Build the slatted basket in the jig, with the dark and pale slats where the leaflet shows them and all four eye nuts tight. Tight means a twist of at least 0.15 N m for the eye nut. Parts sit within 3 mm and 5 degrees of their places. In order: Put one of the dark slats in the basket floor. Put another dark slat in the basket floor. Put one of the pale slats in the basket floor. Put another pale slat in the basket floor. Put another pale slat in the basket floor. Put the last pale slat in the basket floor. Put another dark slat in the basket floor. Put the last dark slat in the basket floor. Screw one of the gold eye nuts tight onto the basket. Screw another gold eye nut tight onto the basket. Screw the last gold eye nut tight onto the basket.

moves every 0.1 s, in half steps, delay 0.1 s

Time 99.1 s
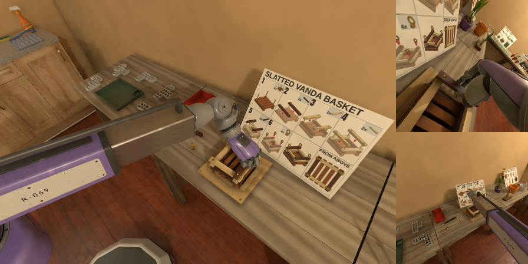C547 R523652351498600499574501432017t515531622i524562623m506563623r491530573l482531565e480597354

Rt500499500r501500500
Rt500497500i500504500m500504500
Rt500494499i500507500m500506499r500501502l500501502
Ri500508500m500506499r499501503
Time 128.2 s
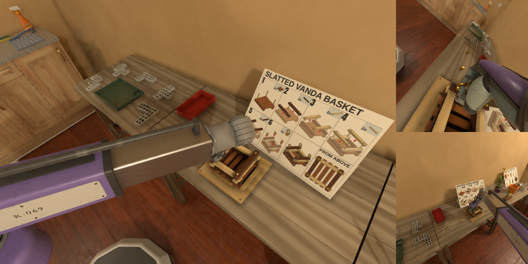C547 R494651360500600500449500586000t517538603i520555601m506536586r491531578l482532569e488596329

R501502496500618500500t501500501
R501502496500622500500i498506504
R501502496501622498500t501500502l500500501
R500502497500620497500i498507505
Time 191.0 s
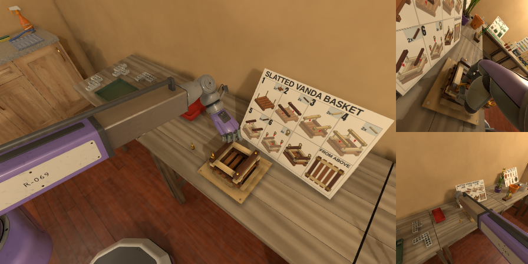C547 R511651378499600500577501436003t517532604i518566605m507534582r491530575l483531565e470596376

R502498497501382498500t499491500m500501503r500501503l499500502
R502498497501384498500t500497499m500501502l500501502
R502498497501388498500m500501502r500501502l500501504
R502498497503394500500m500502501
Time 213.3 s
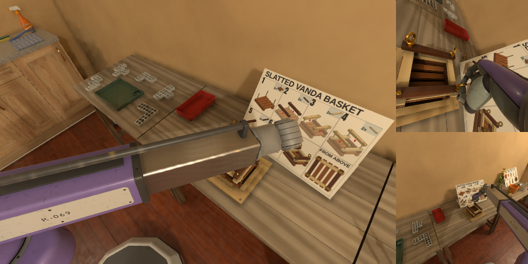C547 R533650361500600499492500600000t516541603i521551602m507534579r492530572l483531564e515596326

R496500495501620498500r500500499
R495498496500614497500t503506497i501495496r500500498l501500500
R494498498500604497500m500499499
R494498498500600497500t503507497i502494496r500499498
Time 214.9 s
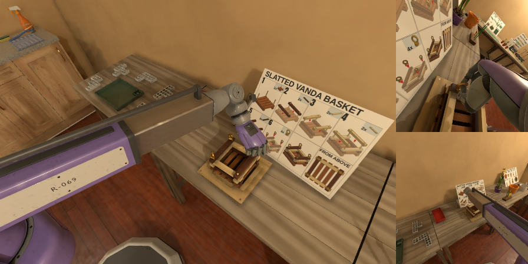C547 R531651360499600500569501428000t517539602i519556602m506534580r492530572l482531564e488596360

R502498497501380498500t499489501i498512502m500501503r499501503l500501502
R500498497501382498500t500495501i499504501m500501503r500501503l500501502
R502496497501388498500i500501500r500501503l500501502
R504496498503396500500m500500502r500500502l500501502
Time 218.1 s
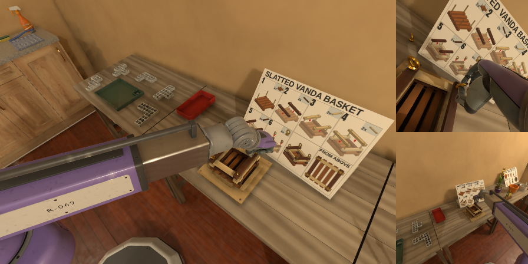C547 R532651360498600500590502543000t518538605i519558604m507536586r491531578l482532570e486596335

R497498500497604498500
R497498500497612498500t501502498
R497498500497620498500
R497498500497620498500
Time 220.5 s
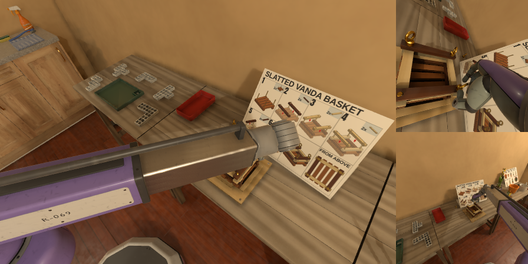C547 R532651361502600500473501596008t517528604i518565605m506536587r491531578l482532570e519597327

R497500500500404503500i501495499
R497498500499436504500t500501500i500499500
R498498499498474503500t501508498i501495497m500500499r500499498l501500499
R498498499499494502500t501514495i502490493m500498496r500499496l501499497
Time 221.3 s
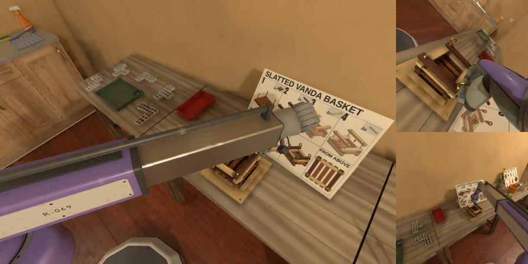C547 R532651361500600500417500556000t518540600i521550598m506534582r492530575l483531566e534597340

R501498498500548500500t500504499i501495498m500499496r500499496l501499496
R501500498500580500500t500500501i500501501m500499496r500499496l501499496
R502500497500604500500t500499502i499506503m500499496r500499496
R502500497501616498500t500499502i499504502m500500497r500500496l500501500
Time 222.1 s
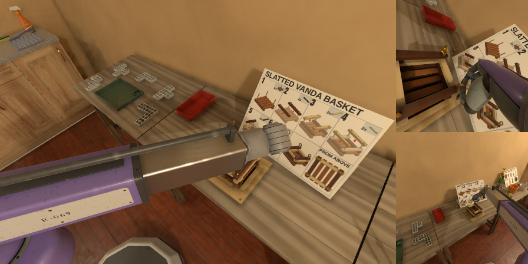C547 R533651360499600499520501598000t517540602i520553601m507533577r492529570l483531562e508596325

R498502496500610497500m500501504l500501504
R495502496500602497500m500501503r499501502l500501504
R496502499500598497500m500501503
R494502501500598497500i501494499
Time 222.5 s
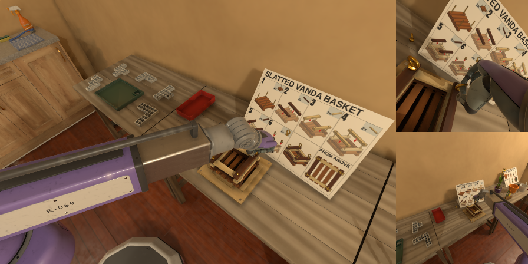C547 R533651359498600500585501552000t517540602i519556603m507535583r492531575l483532567e489596331

R494502501497604498500i501495499
R494500501496612499500i501494498r500499500
R496500502496618499500l500500502
R495500504496622499500m500500501
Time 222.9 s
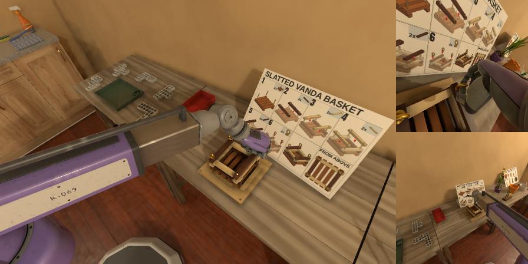C547 R532651359499600501598501479000t517540602i520554603m507536584r491531576l482532568e484596348

R495500504496614499500
R496500505497602500500r500500499
R499500502497554500500t501497502i500500499
R502500501497480500500t501493503i499508502m499500501r500501500
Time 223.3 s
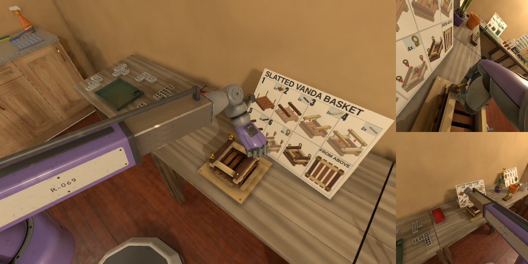C547 R531651360500600501546501411000t516540602i520552602m507536585r491531577l482532569e495596368

R501500498497422500500t500487502i497517503m499501501r500501501l500501502
R501500498499394502500t500485502i497517503m500501501
R501500498499382502500i498513501
R501498498500380500500t500495500m500500502
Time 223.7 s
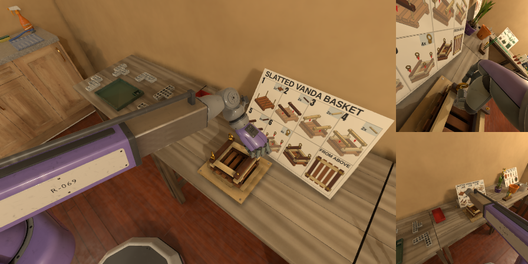C547 R531651360499600500586501449011t516526604i517568605m506536586r491532578l482532570e485596354

R501498498501382498500
R502498497502390497500t501499500
R505498496502398497500
R504498498503400500500
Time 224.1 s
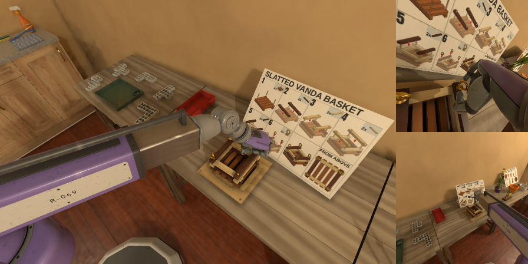C547 R532651360499600499598501521016t517523604i517572605m506536587r491532579l482532570e484596339

R503498500502398501500t500501500i500499500
R503498500503392500500t500504500i500496500
R502498501503386500500t500505500i500495500
R500498503502382501500i500495500
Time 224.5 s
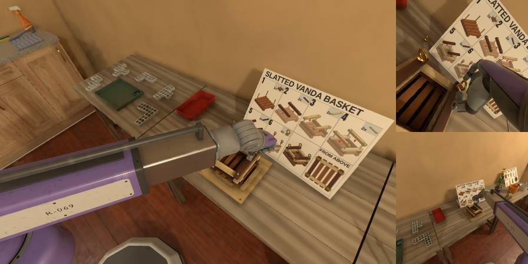C547 R532651360500600499558501582014t517524604i517571605m506536587r491532579l482532570e497596327

R499498504502378501500i500495500
R499498504502380504500t500502500i501495500
R498498503502380504500t500502500i501495499
R499498502500386503500t500503500i501495499
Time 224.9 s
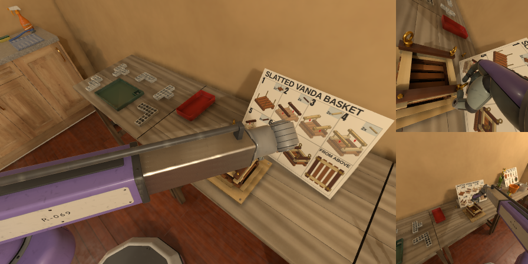C547 R532651361501600499475501597007t517529604i518565605m506536587r491532579l482532570e519596327

R497498500500400503500t500503500i500495499m500501500
R497498500500432503500t500503500i500496499
R499498502499468502500t500503499
Rt500503500
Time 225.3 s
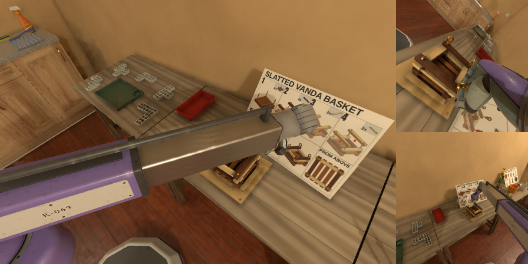C547 R532651361500600501418500557000t517533604i519559604m506536586r491532579l482532570e534597340

R498498499t500504500
Rt500504500i500499500
R498498499500502500500t501502498i501497498m500500499r500499499l501500500
R500498500500528500500t501500500i500499500m500499500r500500499
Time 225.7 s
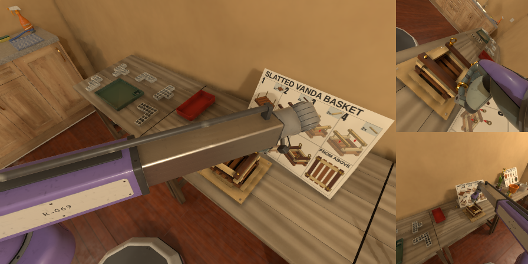C547 R532651361500600500417500556000t517537604i519558604m506537587r491532579l482532570e534597340

R501498498500562500500t500501499i500498499
R501498496500592500500t500501501i500501501m500500501l500500501
R499498494500610500500t500501500
R497498493501618498500
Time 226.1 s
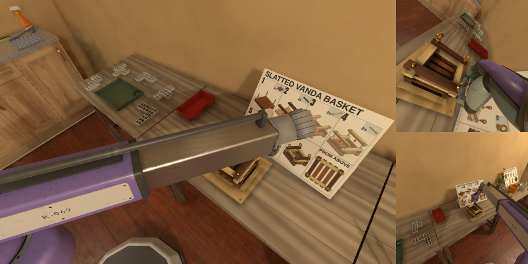C547 R533651361500600499445500584000t517537604i519557603m506536587r491532578l482532570e528597332

R497498493501622498500
R497498493501620498500t500502499i499500500
R496498495500620497500
R495498496500616497500t501502499
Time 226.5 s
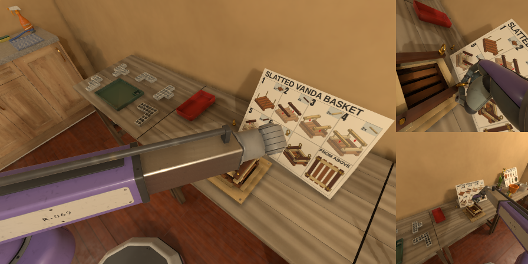C547 R533651360499600499528501596000t517537604i519558604m506536587r491532578l482532570e506596325

R497498498501608496500
R496498499500602497500t501502499
R496496499500598497500
R494498501500600497500
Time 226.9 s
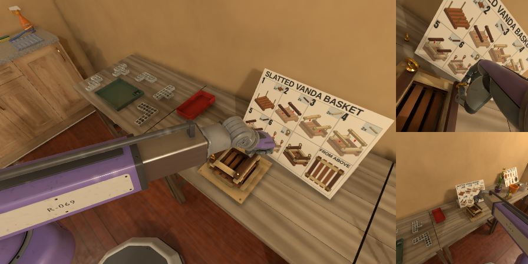C547 R532651360498600500593502538000t517538604i519558604m506536587r491532578l482532570e485596336

R496498502497608498500i500499499
R497498500497616498500t501502499
R499498502497620498500
R498496503498620499500i500498499
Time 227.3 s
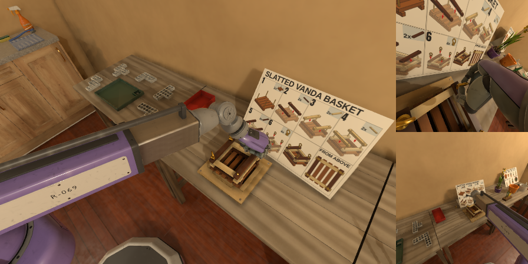C547 R531651360499600501595501470000t517538604i519559604m506536587r491532578l482532570e484596350

R498496503497610500500t501501499i500499499
R496496502497590500500i500498499m500500499
R498496499497526500500t500501500i500499500m500500499
R500496497497454500500t499500500i500501500m500500501
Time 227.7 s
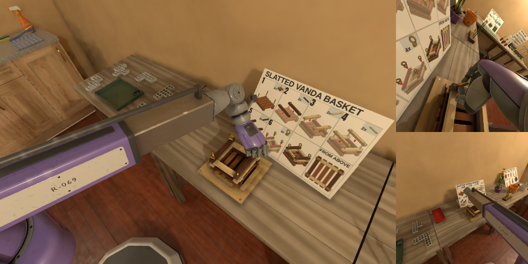C547 R531651361500600501544501410000t518538604i519559604m506536587r491532578l482532570e495596368

R501496496499408502500t500499500m500500501
R502498497500388500500t500498500i500502500
R502498497500380500500t500496501i499503501
R502498497501380498500t500495501i499504501
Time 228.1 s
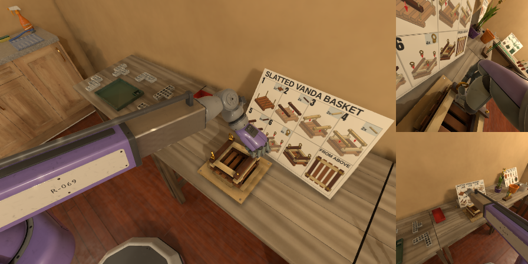C547 R531651360499600499591501458000t517537604i519560604m506536587r491532578l482532570e484596352

R502498497503388500500t500492500i499507501
R501498498503396500500t500491500i499509501
R503498500504400498500t500491500i499509500
R504498498504400498500t500494501
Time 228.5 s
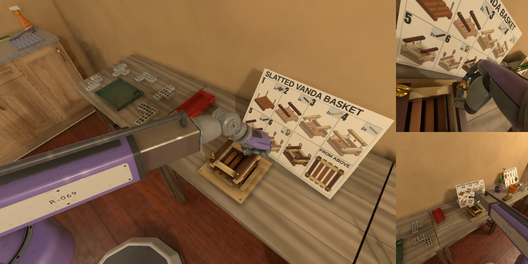C547 R531651360499600498593502536010t517527605i518568605m506536587r491532578l482532570e487596334

R504498498503398500500t500504499i500496499
R503498502502392501500i500495500
R502498504503382502500
R500498503503380502500t500501500i500496500
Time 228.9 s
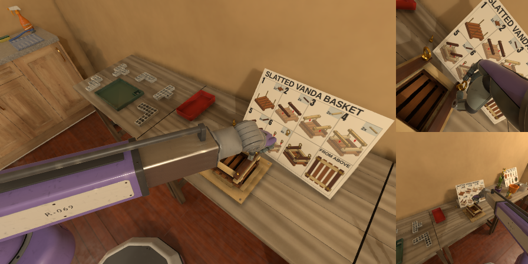C547 R532651360500600498542502591009t517528604i518567605m506536587r491532578l482532570e504596325

R502498501503378502500t500497500i501495500
R500498503503380502500i501495499
R500498503500382503500i501495499
R499498502500394503500i501495499
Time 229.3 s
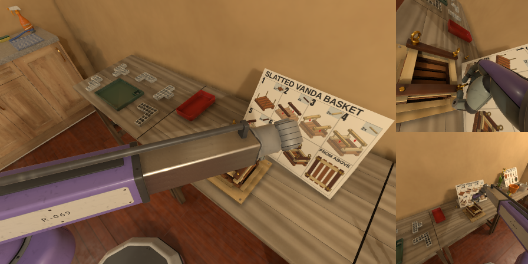C547 R532651361501600500456500590008t518526604i519562605m506536587r491532578l482532570e526597331

R499498502500412503500t500505498i500496498m500500499r500499499l501500500
R498496499500448503500t501513495i502491494m500499496r500499496l501500497
R498496499498482503500t502520492i503485490m500498496l502499496
Rt502518493i503486491m500498496r500499496l502499496
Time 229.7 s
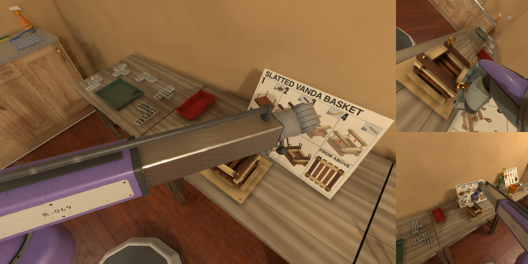C547 R532651361501600501418500557000t518531602i519556602m506536585r491531577l482532569e534597339

R500498500t499495504i498506504m500501503r500500502l500501503
R500496500500500500500t500497502i500498500m500501502r500500501l500501503
Rt500501500i501494497m500500498r500499497l500500499
Rt499500502i499505502m500501502r500500501l500501502
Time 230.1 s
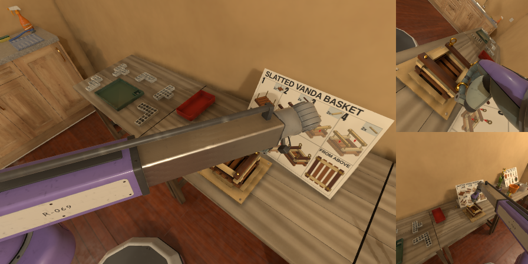C547 R532651361500600500417500556000t518537602i520553601m507535585r491531577l482532569e534597340

R500496500t499501501i498508503
R500496500t500500501i499507503l500501502
Rt500500501l500500502
Rl500500501
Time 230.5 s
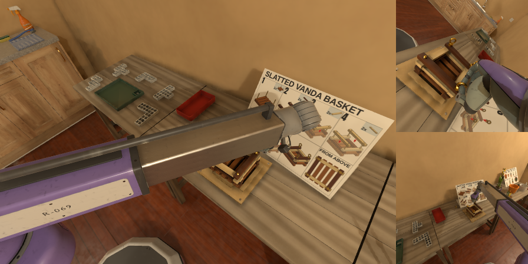C547 R533651362500600500417500556000t517539603i519558603m507536587r492531578l482532570e534597340

hold
R498498499500522500500
R500498497500558500500
R499498494500590500500
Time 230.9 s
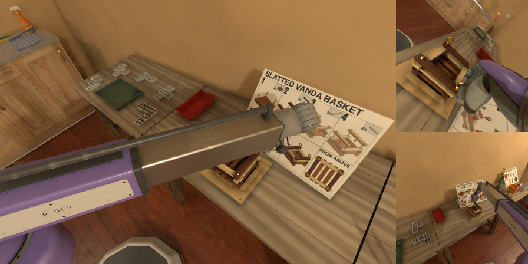C547 R533651362500600500429500571000t517538604i519558604m507536587r491531578l482532570e532597336

R499498494501610498500
R499498494501618498500
R498500496501620498500
R496500495501622498500i499499500
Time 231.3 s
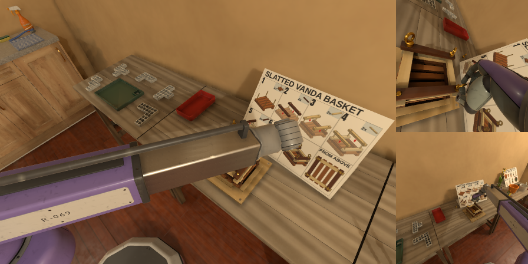C547 R533651361499600499494501600000t516538604i519558604m507536587r492531578l482532570e518596327

R495500494500618497500t502500501
R495500496500616497500
R495500496500608497500
R494500498500602497500i500499499
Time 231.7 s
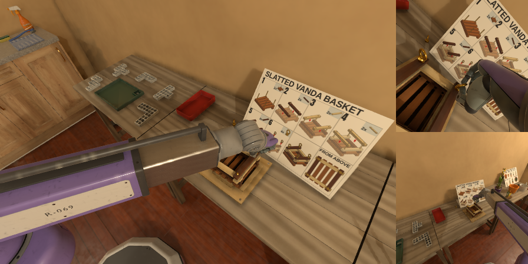C547 R533651360498600500571501570000t517539603i519558604m507536587r491531578l482532570e496596327

R493500500500600497500t502498502
R494500501498600496500
R494502501497606498500t503497502
R493502503497614498500
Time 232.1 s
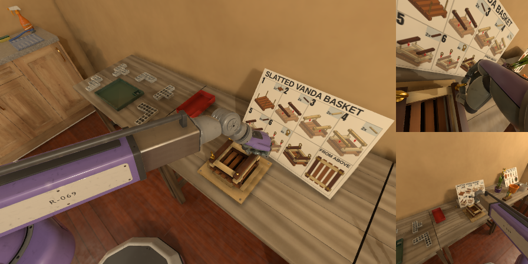C547 R532651359499600501600501503000t517540603i519558604m507536587r492531578l482532570e484596340

R495502504497618498500
R494500505497620498500
R496500505497612500500t502496503
R498500506497594500500t502495503i499500500
